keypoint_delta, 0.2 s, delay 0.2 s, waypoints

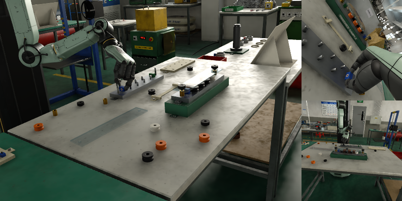R -141 395 1179, -16 95 -28, 79 -5 -61, 9, tips 20 36 148, 21 75 150, 8 54 76, -14 52 67. Base. Camera 435, -2 37 93, 100 6 0

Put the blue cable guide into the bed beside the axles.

R501504500505498494491500506t502519494i503482494m500499501r500500500 B499500500
